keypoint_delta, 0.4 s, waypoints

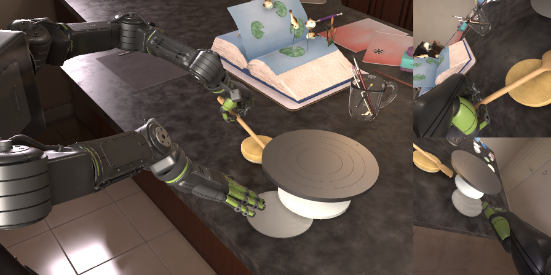R -5 690 726, 1 100 0, 98 -1 22, 28, tips 55 104 74, 26 141 100, 4 153 102, -18 147 95, -39 121 88. L 73 742 1150, -7 99 12, -82 1 -57, 0, tips 18 -35 106, 19 -56 107, 7 -45 62, -10 -43 56, -22 -41 51. Camera 794, -1 57 82, 100 1 0

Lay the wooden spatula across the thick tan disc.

R500500500t500500500i500503496m500499501r500500500l500502497 L490523519513501471513502472t504480489i505520484m500500500r500500500l501501501
